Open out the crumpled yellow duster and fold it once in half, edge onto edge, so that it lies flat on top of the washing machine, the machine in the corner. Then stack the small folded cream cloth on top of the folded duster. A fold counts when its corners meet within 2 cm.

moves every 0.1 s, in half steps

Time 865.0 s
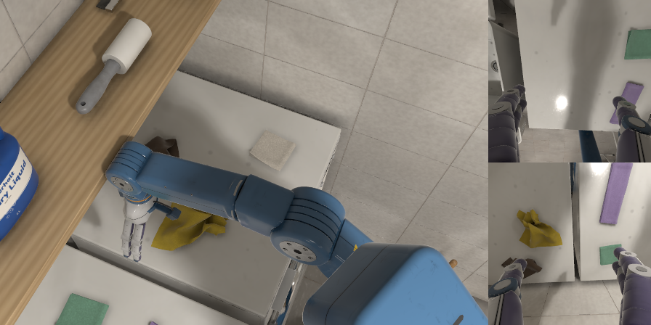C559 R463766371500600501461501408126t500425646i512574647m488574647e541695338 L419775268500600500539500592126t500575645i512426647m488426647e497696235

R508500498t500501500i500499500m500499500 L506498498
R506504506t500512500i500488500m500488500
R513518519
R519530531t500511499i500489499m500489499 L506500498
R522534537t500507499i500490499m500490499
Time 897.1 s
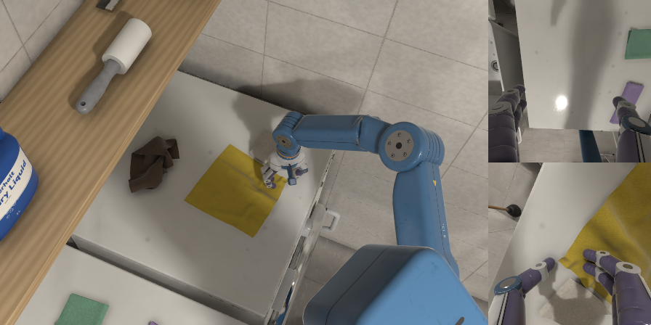C559 R539827433500600500402500479040t500470645i512528647m488527647e597722391 L419775267500600500539500592126t500575645i512426647m488426647e496696235

Rm500501500
Ri500501500
hold
Rm500501500
Ri500501500m500501500
R516492493 L506500498
R516484493i500501500m500502500e446482495 Le465542516
R516474495m500501500e444472495 Le463532516
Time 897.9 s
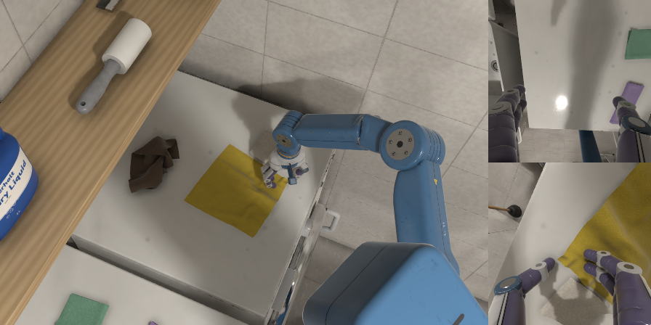C559 R540826433500600500402500479042t500470645i512529647m488529646e597722391 L419774268500600500539500592126t500575645i512426647m488426647e496696235

R514464495e442462495 L506500498e461526518
R516460493e444460495 Le461526518
R514454493e446456495 Le461524518
R516454495e446454495 Le461522516
R516454495e444454495 Le461524516
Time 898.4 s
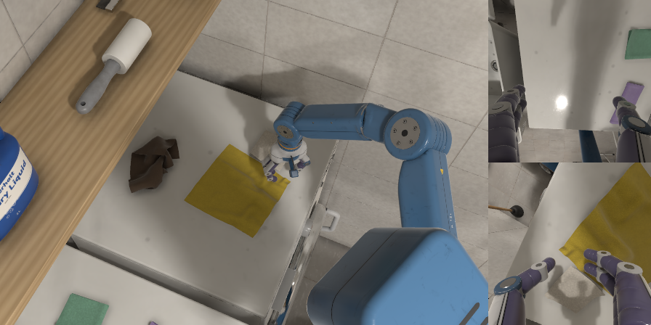C559 R540816433500600500402500479042t500470645i512529647m488529646e597712391 L419775268500600500539500592126t500575645i512426647m488426647e494689236

R516454493e444454495 L506498498e463524516
R514458493e444458495 Le463528516
R516462493e444464495 L506496498e465532516
R516468495e444470495 Le467536516
R516478495e444478495 L506496498
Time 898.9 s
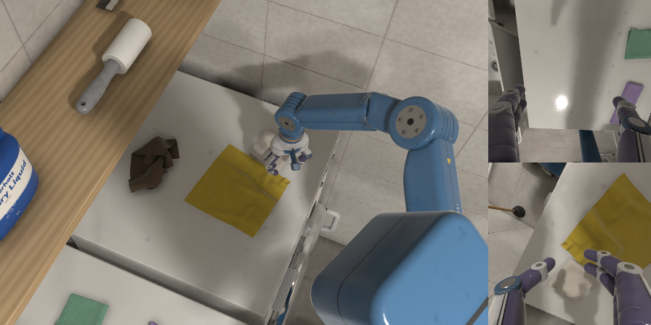C559 R540808433500600500402500479042t500470645i512529647m488529646e597704391 L419775268500600500539500592126t500575645i512426647m488426647e493683237

R516486495
hold
hold
hold
R508494490500508500500t500490500i500510500m500510500
R501498484500516500500t500487500i500513500m500513500
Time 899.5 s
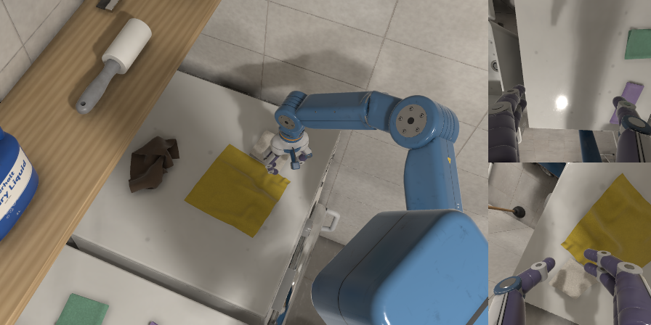C559 R539808433500600500402500481045t500468645i512530647m488531646e597703391 L419775268500600500539500592126t500575645i512426647m488426647e492682237

R493502478500526498500
R485504475500534498500
R479504471500538500500
R477506471500538500500
R479506471500538500500
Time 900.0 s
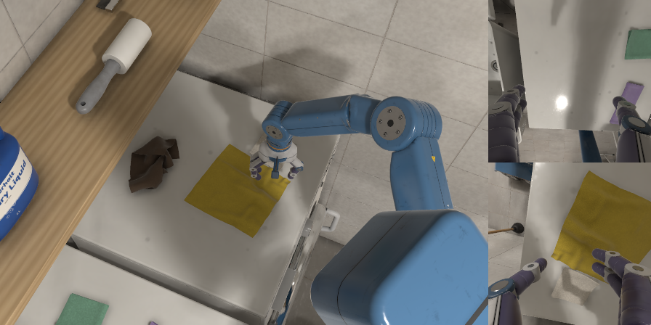C559 R532811428501600500400501510067t500457645i512542647m488542646e587700389 L419775268500600500539500592126t500575645i512426647m488426647e492682237

R479506471502538500500
R477506471502540500500
R477508471500540500500
R477508473500540500500
R477506475500538500500
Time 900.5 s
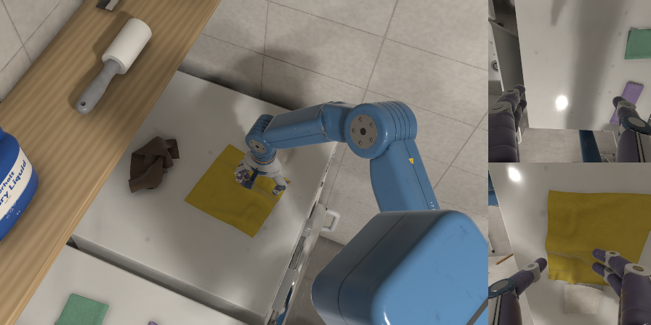C559 R522814421501600500410500544067t500457645i512542647m488542646e575698386 L419775268500600500539500592126t500575645i512426647m488426647e493682237

R477506475500538500500
R477506473500540500500
R475508473502540500500
R475510475502538500500
R477516475500536500500
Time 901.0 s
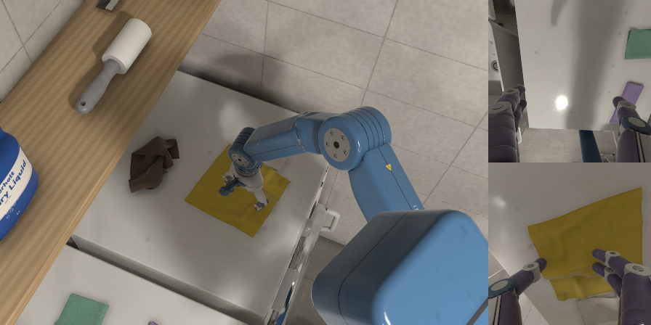C559 R513817414501600501431500572067t500457645i512542647m488542646e563698381 L419774268500600500539500592126t500575645i512426647m488426647e493682237

R479524477500534500500
R485532483502528500500
R493534488502518500500
R502520496
R508506500500504500500
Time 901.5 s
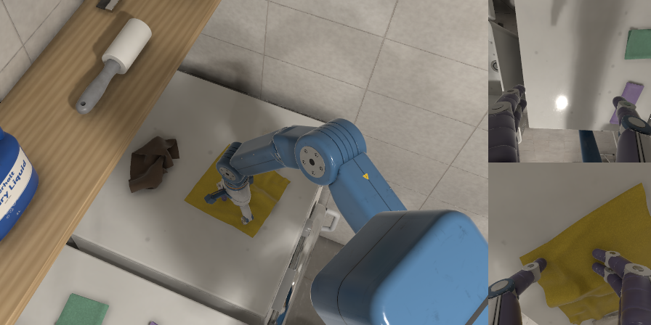C559 R508825410501600501446500584067t500457645i512542647m488542646e554704378 L419775268500600500539500592126t500575645i512426647m488426647e493682237

R508496500
hold
hold
R510498502
R510500502
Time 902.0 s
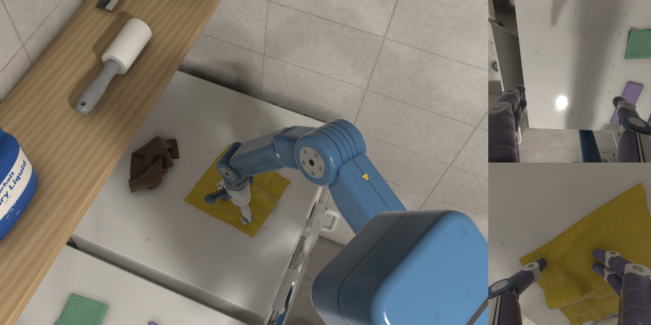C559 R508826410501600500447500585067t500457645i512542647m488542646e554704378 L419775268500600500539500592126t500575645i512426647m488426647e492682237

R510500502
R510500498
R515500485502494500500
R523500471502486500500
R532500456500480500500
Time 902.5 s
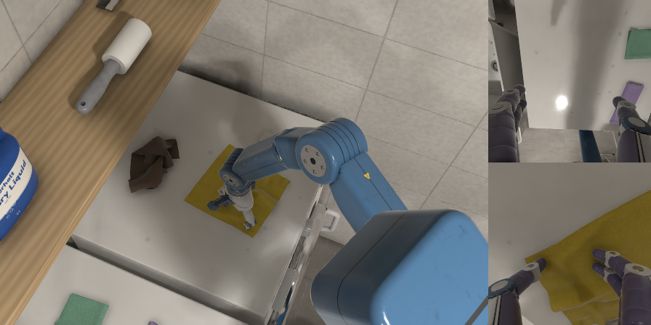C559 R510827406500600501441500581067t500457645i512542647m488542646e555703378 L419775268500600500539500592126t500575645i512426647m488426647e492682237

R538498448500476498500
R541500444500474498500
R543500442500474498500
R543500440500474498500
R543500440500474498500
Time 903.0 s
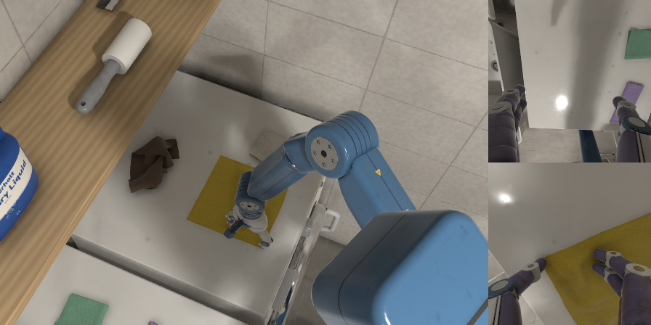C559 R517827393500600500425500566068t500457645i512543646m488542646e558697378 L419774268500600500539500592126t500575645i512426647m488426647e492682237

R545500440500474498500
R547500442500472498500
R542500454502474498500
R537500468502476498500
R527500485m500499500
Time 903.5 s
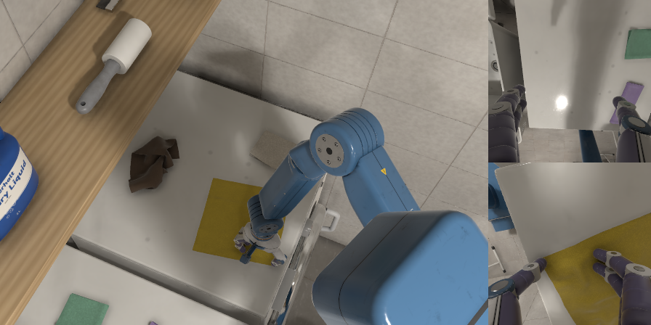C559 R523827379500600499413500550069t500457645i512543646m488543646e560694377 L419775268500600500539500592126t500575645i512426647m488426647e492682237

Ri500498501m500498501
R518502501
hold
R520502501502494496500
R524500501i500498500
R530500497502494494500
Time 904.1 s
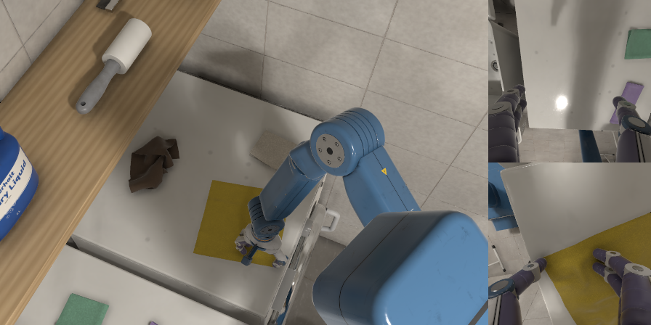C559 R524827378500600499413500550068t500457645i512542647m488543647e560693377 L419774267500600500539500592126t500575645i512426647m488426647e492682237

R538498494500496490500m500498500
R546498492498496490500
R546500492498496490500
R546500492m500498500
R540500494500494494500
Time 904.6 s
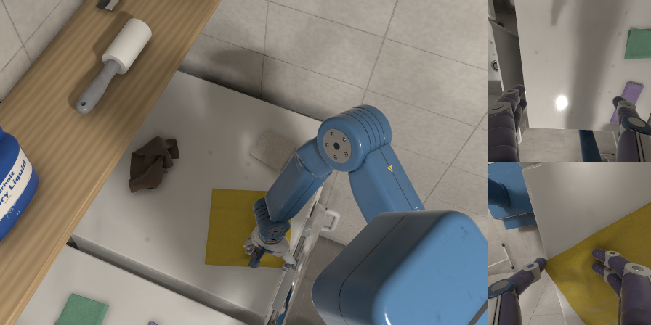C559 R530827376505600497414506550067t500457645i512541647m488542647e564693379 L419774268500600500539500592126t500575645i512426647m488426647e492682237

R532500499
hold
hold
hold
R526496503504500500500m500499500
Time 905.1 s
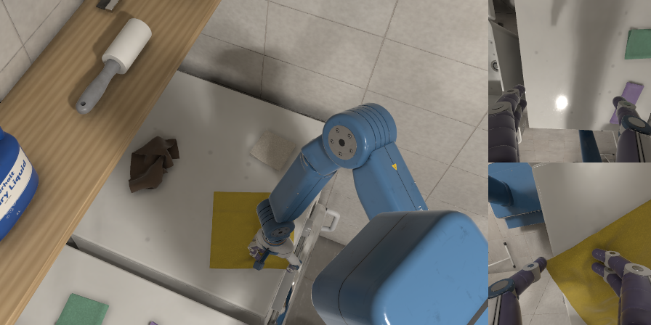C559 R532827375506600496413507549067t500457645i512541647m488541647e565693380 L419775268500600500539500592126t500575645i512426647m488426647e492682237

R536494500506506506500i500500499
R544492496511512512500i500501500m500501500
R546494494517516515500
R542500492519518519500
R534506490521518523500
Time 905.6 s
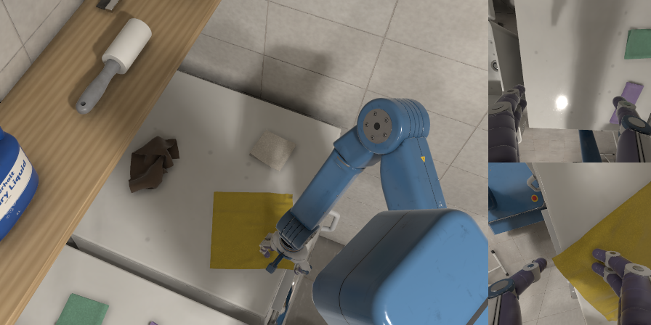C559 R539826374494600507420491559067t500457645i512542647m488542647e584698388 L419774268500600500539500592126t500575645i512426647m488426647e492682237

R526510495521518523500
R520514501521518523500
R514516509521516521500
R507514514519516517500
R497506518511512514500
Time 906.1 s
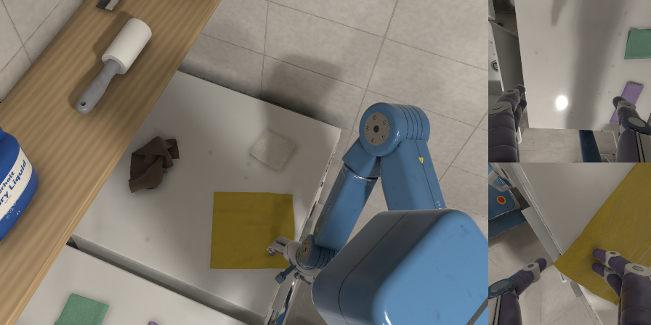C559 R540830375478594525432467566068t500457645i512542647m488542647e582706390 L419774268500600500539500592126t500575645i512426647m488426647e492682237

R493500520506506508500
R499496516
R506496510502502502500
hold
R508496502500500500500
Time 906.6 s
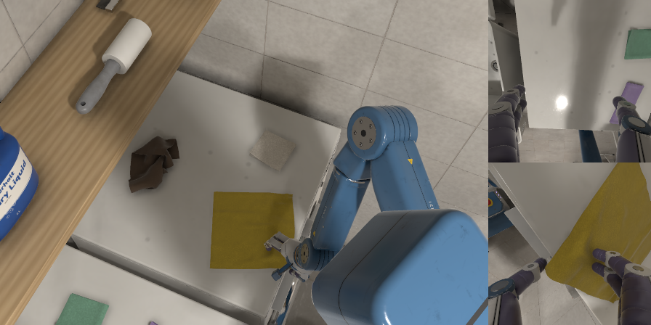C559 R538830378475592531438460567068t500457645i512542647m488542647e579705389 L419774268500600500539500592126t500575645i512426647m488426647e493682237

hold
R508496504
hold
hold
R512496501t500506500i500494500m500494500
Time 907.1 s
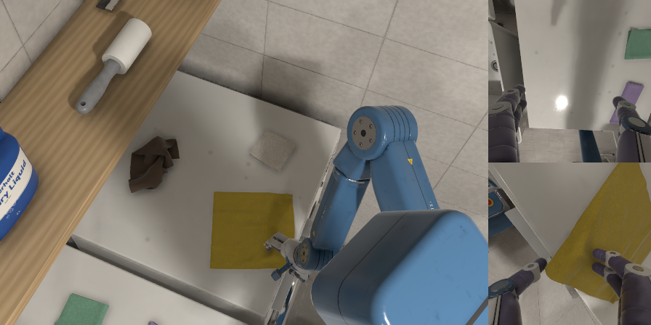C559 R538830378475592531438460567068t500457645i512542647m488542647e579705389 L419775268500600500539500592126t500575645i512426647m488426647e492682237

R512494499t500512500i500488500m500488500
R514488499498500498500t500512500i500488500m500488500
R514484497t500512500i500488500m500488500
R514482499498500498500t500511500i500488500m500488500
R516482501496500496500t500503499i500497499m500497499
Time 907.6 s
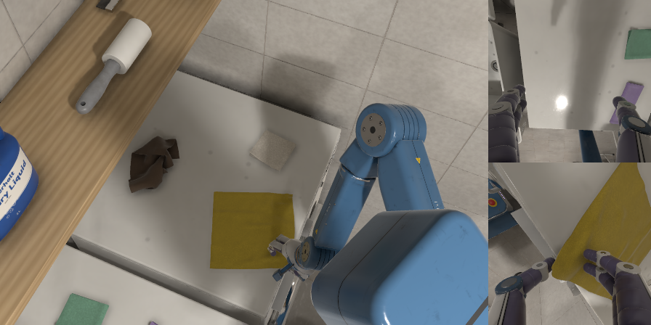C559 R539828376476592529437462568036t500473645i512527647m488526647e584705391 L419775268500600500539500592126t500575645i512426647m488426647e492682237

R512482503496500496500t500506499i500495499m500495499
R510482504496500496500t500501500i500499500m500499500
R510484506498500496500t500504500i500496500m500496500
R508488508496500496500t500501501m500498501
R508492510t500502500i500499500m500499500
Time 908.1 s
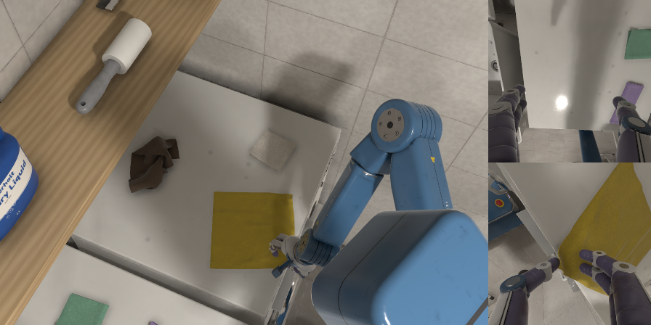C559 R539825376479594526436467569027t500478645i512522646m488522646e590704391 L419775268500600500539500592126t500575645i512426647m488426647e492682237

R506494510498500498500t500499500
R508496510496500496500t500500501i500500501m500499500
R510498508
R510498506498500498500t500501500i500499500
hold
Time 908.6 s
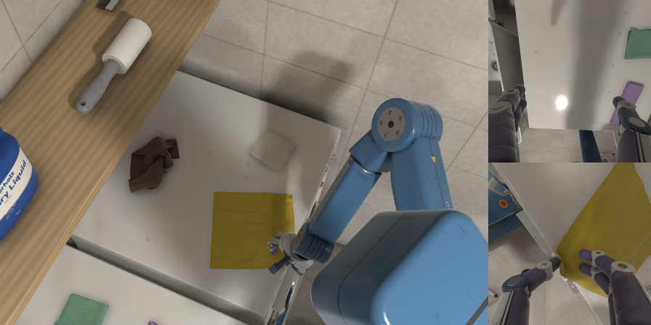C559 R538825377481595523435470570026t500478646i512522647m488521647e590703391 L419775268500600500539500592126t500575645i512426647m488426647e492682237

R514496503
hold
hold
hold
R512498503498500496500t500504500i500495500m500495500
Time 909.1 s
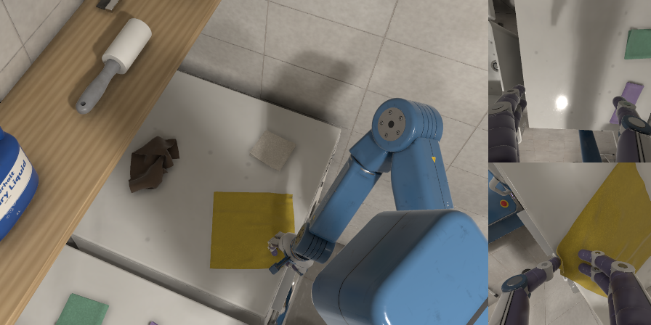C559 R538826377481595523435470570025t500478645i512521647m488521647e590703391 L419774268500600500539500592126t500575645i512426647m488426647e492682237

R512498501494500494500
R512498501494500492500t500504500i500495500m500495500
R514498501494502494500t500504500i500495500m500495500
R516500501492500494500t500504500i500495500m500495500
R516500499492500492500t500504500i500495500m500495500
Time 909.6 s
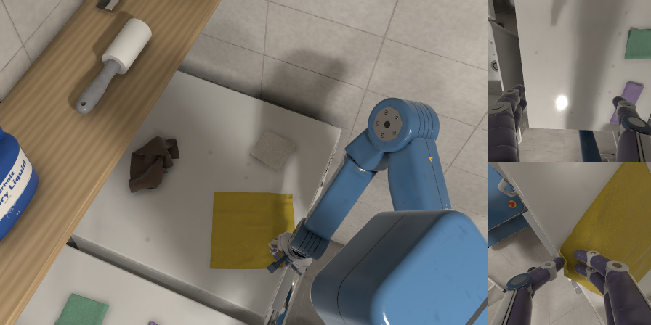C559 R539826376486597518434478572012t500484645i512514647m488514647e588702390 L419775268500600500539500592126t500575645i512426647m488426647e492682237

R514498499492500492500t500504500i500495500m500495500
R512498499494500492500t500504500i500495500m500495500
R514498499496500494500t500504500i500495500m500495500
R516498497496500496500t500504500i500495500m500494500
Rt500504500i500495500m500494500
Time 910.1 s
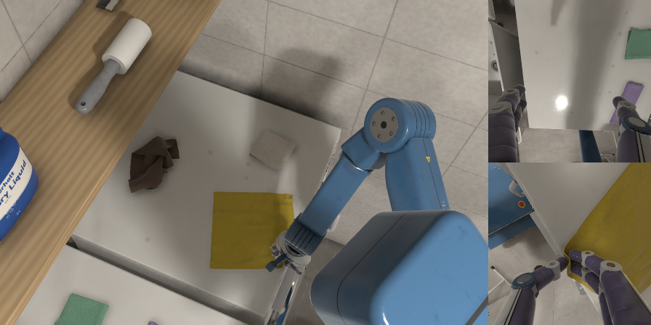C559 R539827375491599512433485572000t500490645i512507647m488507647e586700389 L419775268500600500539500592126t500575645i512426647m488426647e492682237

R516498499t500504500i500495500m500494500
Rt500505500i500494499m500495499
Rt500506500i500495499
Rt500504498i500496498m500495498
Rt500508496i500492497m500491497
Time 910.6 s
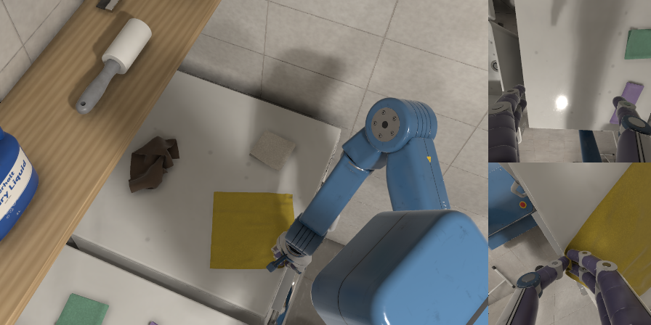C559 R540827375491599512433485573000t500492647i512505648m488505648e586700389 L419775268500600500539500592126t500575645i512426647m488426647e492682237

R512496503500500498500t500512494i500489495m500488495
R504484506498500496500t500514494i500488495m500488495
R494468510494498494500i500489495m500488494
R481452515492496490500
R475442517489494488500
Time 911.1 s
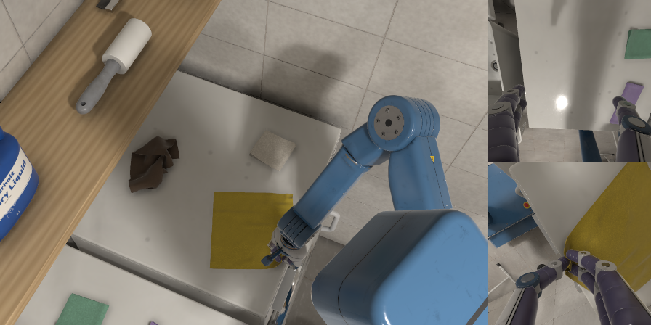C559 R536821377495600508431491572000t500492646i512503647m488503648e585695387 L419774268500600500539500592126t500575645i512426647m488426647e492682237

R467442522489488488500
R465450528492482490500
R465460532494474492500
R468470536494468492500
R470480535494466494500
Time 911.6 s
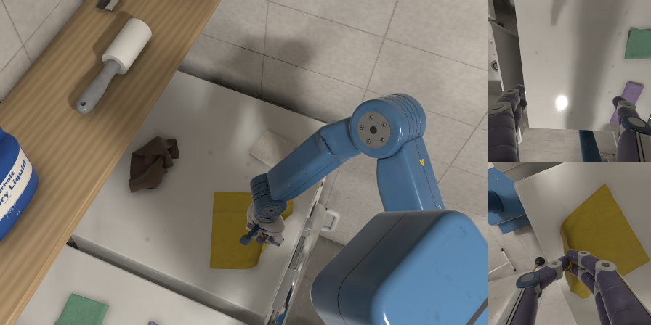C559 R525810384502600502420500560000t500492646i512503647m488503648e574684378 L419775268500600500539500592126t500575645i512426647m488426647e493682237

R472486535496466494500
R474488533498464496500
R474490533498464496500
R471492531498464496500
R467492530500464494500
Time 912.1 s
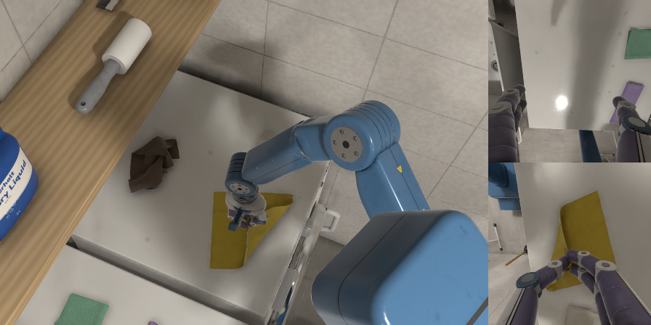C559 R514807394507600500404506529000t500492646i512503647m488503648e563685374 L419774268500600500539500592126t500575645i512426647m488426647e493682237

R465492524500466492500
R461494518500466492500
R455494512500466490500
R450494506499468486500
R450496496499470484500
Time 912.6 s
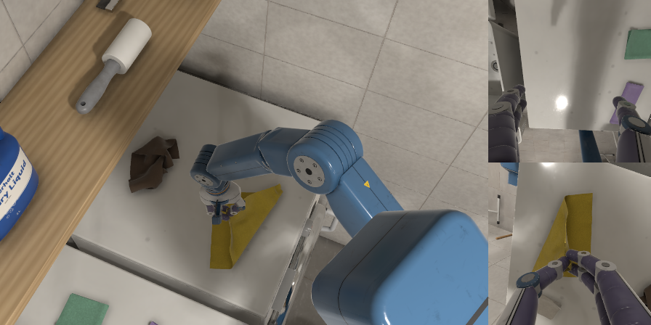C559 R501806398516599503401516498000t500492646i512503647m488503648e548691366 L419774268500600500539500592126t500575645i512426647m488426647e493682237

R452498492499474484500
R462498492501480488500
R476496493502486492500
R492496496
R502496500500498500500
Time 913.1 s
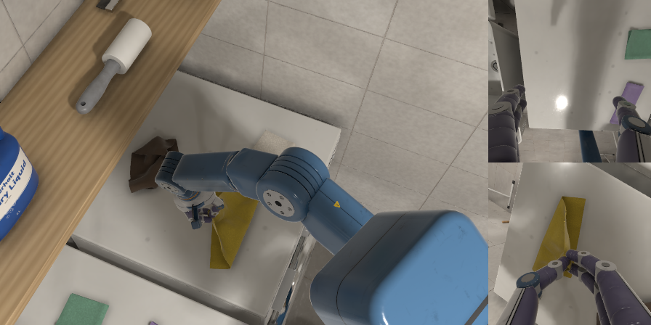C559 R491806396525597506405526482000t500492646i512503647m488503648e537699359 L419775268500600500539500592126t500575645i512426647m488426647e493682237

hold
R508498500
hold
hold
hold
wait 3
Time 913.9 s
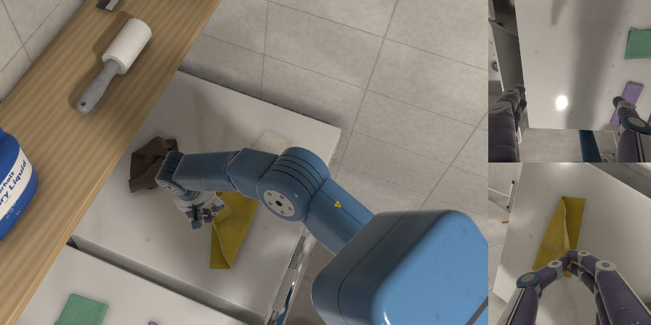C559 R491806396525597506405525482000t500492646i512503647m488503648e537699359 L419775268500600500539500592126t500575645i512426647m488426647e492682237

R507504488502494498500
R509512474502488496500
R510518459502482496500
R510522453502478496500
R510524451504476496500
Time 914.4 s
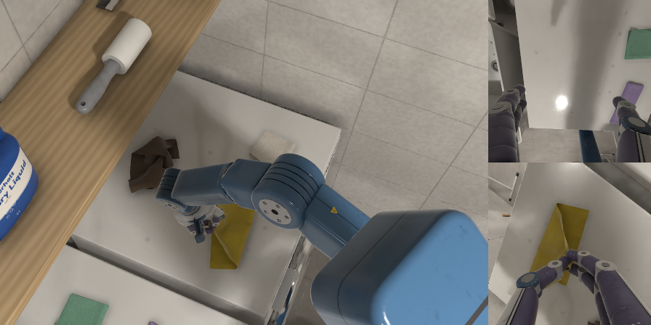C559 R492810389527596510409528470000t500492646i512503647m488503648e534698354 L419775268500600500539500592126t500575645i512426647m488426647e492682237

R510528449504476494500
R512530451504478492500
R512532453502480492500
R514536457502484492500
R516538463504490490500
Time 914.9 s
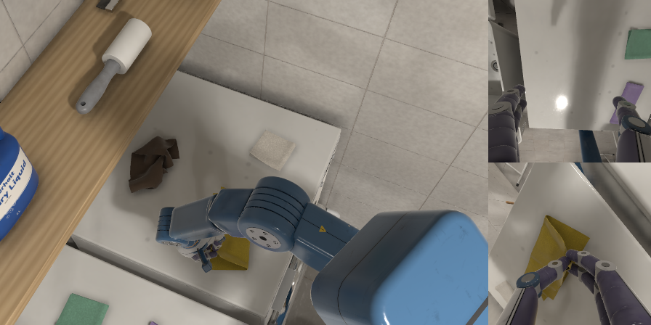C559 R494819377531594518418535455000t500492646i512503647m488503648e528701345 L419775268500600500539500592126t500575645i512426647m488426647e493682237

R517538471506494490500
R515534479506498492500
R511520487
hold
hold
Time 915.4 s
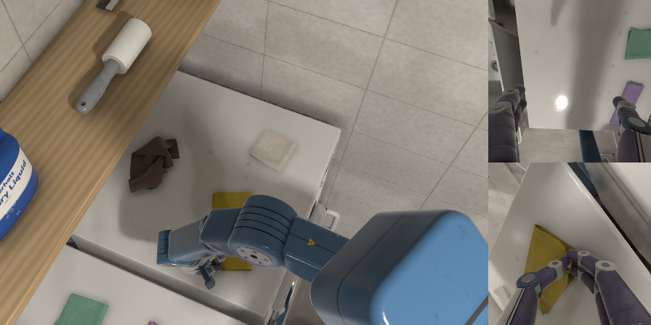C559 R496826373536591521422542454000t500492646i512503647m488503648e525706341 L419775268500600500539500592126t500575645i512426647m488426647e493682237

hold
R504498502496500506500i500490495m500489495
R504500502493500512500t500506496i500497497m500497497
R504500500491500518500t500493499i500511499m500510499
R502498498491500520500t500484499i500520499m500520499
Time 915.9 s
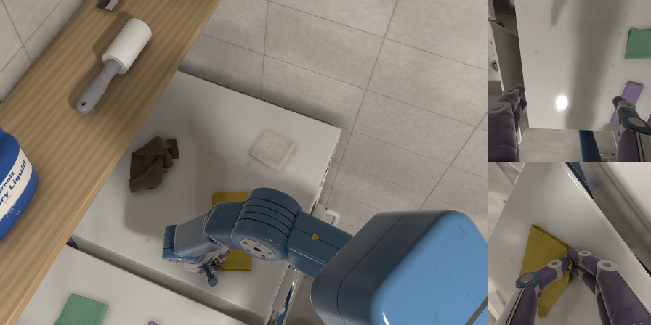C559 R496827373530594518419535453000t500492646i512504647m488504647e527703343 L419775268500600500539500592126t500575645i512426647m488426647e492682237

R500496498489500521500t500482500i500521500m500521500
R498496496489500521500t500488500i500514500m500514500
R498498496489500521500m500508500
R498498496491500518500
R498496496491500516500m500502500
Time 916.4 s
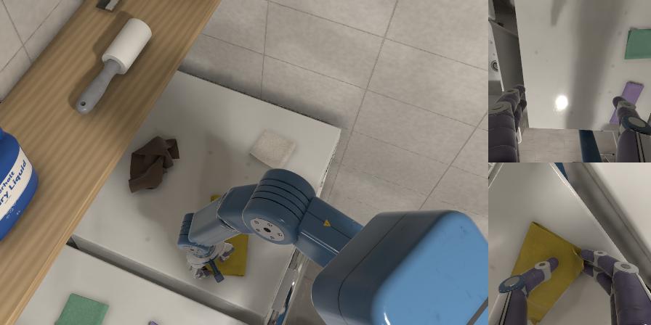C559 R494826372511599507415513450032t500475645i512524646m488524646e531698349 L419775268500600500539500592126t500575645i512426647m488426647e492682237

R496492496493500514500m500499500
R496490496494502510500m500499500
R498488496496502508500
R502476498496500508500
R508462504496502506500
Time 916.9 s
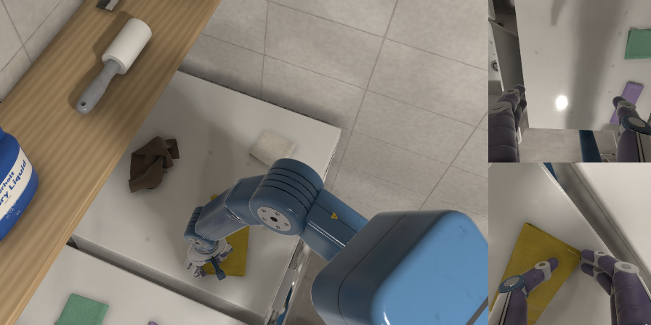C559 R492824371501600502414502449032t500475645i512524646m488524646e534694351 L419775268500600500539500592126t500575645i512426647m488426647e492682237

R519450517498510504500
R531444531500520502500
R540448542500530502500
R546458544500534500500
R548464544500534498500
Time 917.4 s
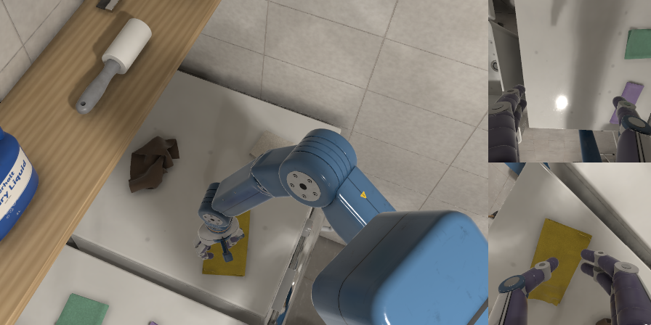C559 R499811379498600500406498467032t500475645i512524646m488524646e547685360 L419774268500600500539500592126t500575645i512426647m488426647e492682237

R544466542502532498500
R536474532502524498500
R527480523502518498500
R519490511
hold
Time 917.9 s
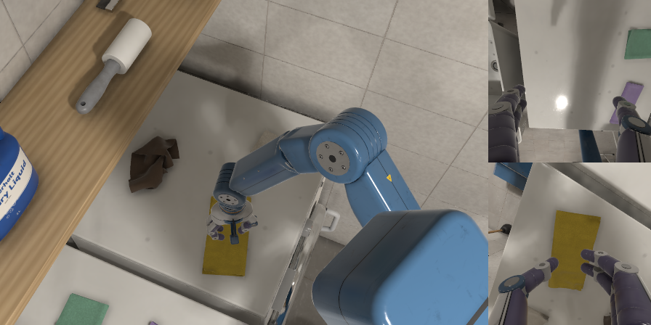C559 R505806386498600500401499485032t500475645i512524646m488524646e557682367 L419774268500600500539500592126t500575645i512426647m488426647e492682237

R510498502
hold
R510498504502502498500
R519500515502506498500
R528502533500510498500
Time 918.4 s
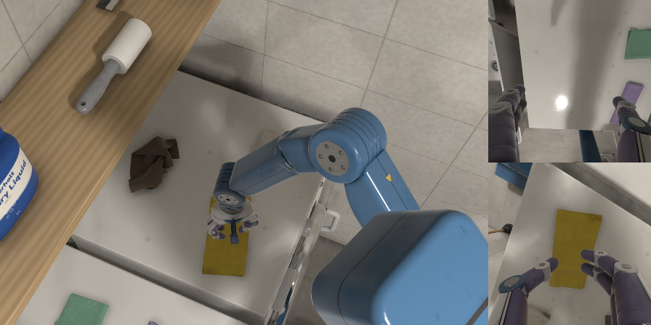C559 R506806387500600501401500487032t500475645i512524646m488524646e558682368 L419775268500600500539500592126t500575645i512426647m488426647e493682237

R539504558500516500500
R548508578500520500500
R556508587502524498500
R558508591502526498500
R558508591502526498500
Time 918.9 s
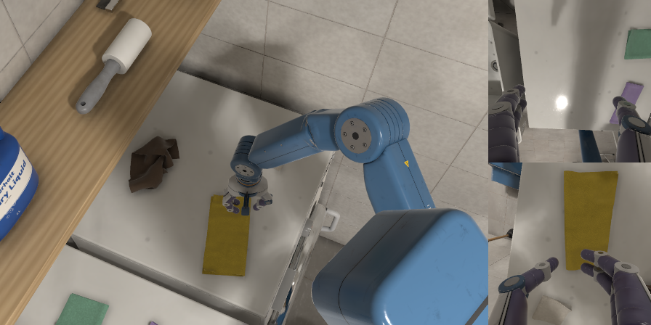C559 R515809406500600500400500505032t500475645i512525646m488524646e571690381 L419774268500600500539500592126t500575645i512426647m488426647e492682237

R558508591502526498500
R558506589502526498500
R558506591502526498500
R558506591504526498500
R558506591504526498500
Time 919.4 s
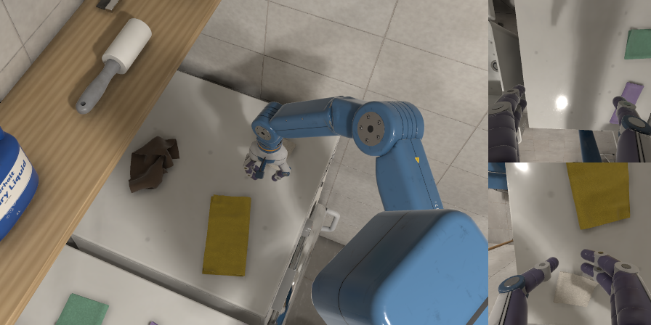C559 R527812428500600500403500525032t500475645i512525646m488524646e580701388 L419775268500600500539500592126t500575645i512426647m488426647e492682237

R556506587502526500500
R554508586502526500500
R549524574502522498500
R541538560502518498500
R528542535504512500500
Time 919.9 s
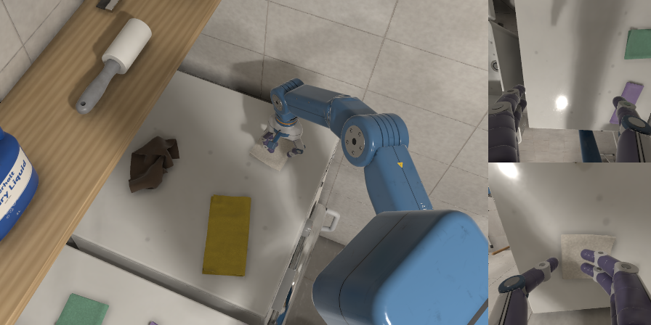C559 R538817451501600500411501545032t500475645i512525646m488524646e576716391 L419774268500600500539500592126t500575645i512426647m488426647e493682237

R519532515504508500500
R514514501
hold
hold
hold
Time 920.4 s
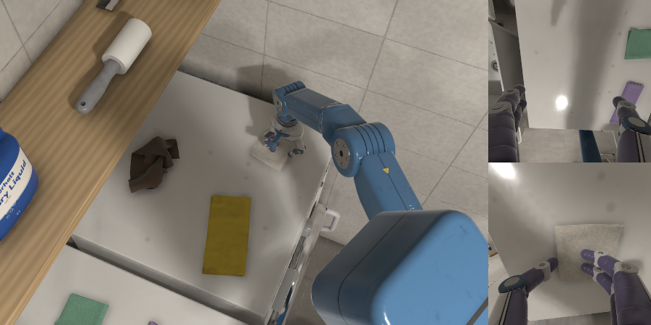C559 R540824455500600501413500549032t500475645i512525646m488524646e573722391 L419774268500600500539500592126t500575645i512426647m488426647e492682237

R512500491
R510506490
hold
hold
hold
hold
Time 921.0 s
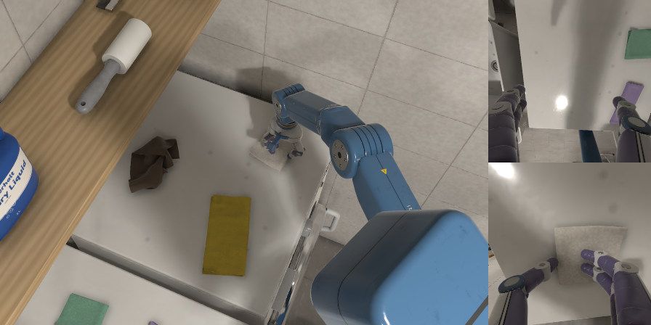C559 R540826455500600501413500549032t500475645i512525646m488524646e573723391 L419775268500600500539500592126t500575645i512426647m488426647e492682237

hold
R512494493
R512496493
R512496491
R512496491
hold
